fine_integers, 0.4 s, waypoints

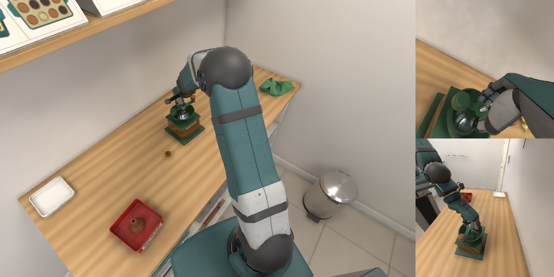R 703 1 161, 1 -4 -100, 100 4 0, 30, tips 16 20 124, 25 65 125, 6 65 126. Camera 10 145 803, 58 -23 -78, -37 -93 0
70261,68,16072,21584,22374,-409,2981,1558,2040,12450,2459,6530,12519,605,6514,12586

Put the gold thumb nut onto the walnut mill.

69812,482,19590,22023,22110,13,5312,1549,1059,12457,2371,8164,12533,610,8156,12571
